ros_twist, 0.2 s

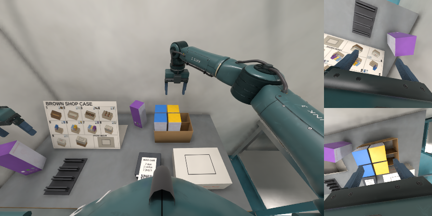R 609 -70 318, 0 0 -100, 1 -100 0, 82. L 383 610 263, 0 0 -100, -7 100 0, 104. Base. Head 0 42. Camera 113 0 647, 74 0 -67, 0 -100 0

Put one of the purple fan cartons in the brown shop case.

right_twist: {linear: {x: 0.000, y: 0.000, z: 0.000}, angular: {x: 0.00, y: 0.00, z: 0.00}}
right_gripper: {position: 0.082}
left_twist: {linear: {x: -0.069, y: 0.225, z: -0.043}, angular: {x: -0.03, y: 0.00, z: 0.77}}
left_gripper: {position: 0.104}
cmd_vel: {linear: {x: 0.000, y: 0.000}, angular: {z: 0.00}}
head: {pan: 0.00, tilt: 0.00}
